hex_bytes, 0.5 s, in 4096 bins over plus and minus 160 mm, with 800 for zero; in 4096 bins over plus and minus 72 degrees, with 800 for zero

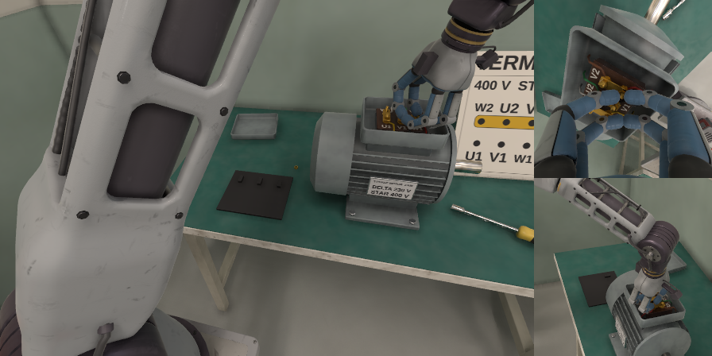R 254 306 472, -18 97 15, 24 19 -95, 5, tips 19 -11 131, 18 10 130, -18 6 129, -18 -6 129. Base. Camera 535, -5 68 73, 100 7 0

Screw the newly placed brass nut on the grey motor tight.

7F97FE7FB800801804E7A8017A882680085C81480087A822800785814800800800
